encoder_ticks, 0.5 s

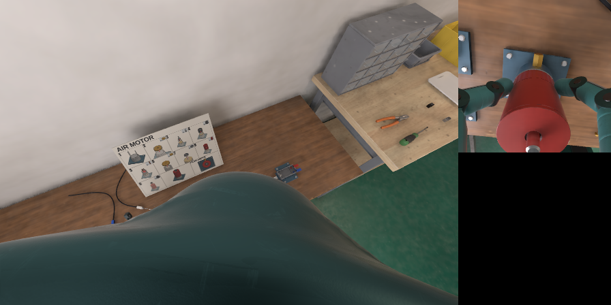R joints -88 -2 82 13 -42 160, 75 346 67, 0 -1 -100, 20 -98 0, 53, tips 0 -36 152, 30 17 152, -29 17 152. Torso joints 843. Base. Camera 91 9 957, 44 6 -90, 14 -99 0
1047,2030,2982,2196,1566,3867,53,0,-36,152,30,17,152,-29,17,152,843,0,0,2048

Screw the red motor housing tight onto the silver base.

1043,2029,2983,2183,1569,3886,59,0,-39,152,33,19,153,-33,19,153,843,0,0,2048
